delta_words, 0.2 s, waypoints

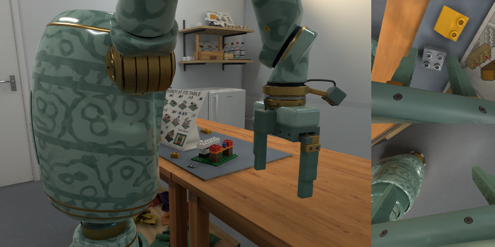R 158 181 438, 0 100 0, 30 0 -95, 110. L -221 348 1376, 1 100 0, 70 0 71, 45. Base. Camera 386, 0 20 98, 100 1 0

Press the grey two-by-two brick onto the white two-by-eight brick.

R right 0 L down 8 tipaway 0 B500500500
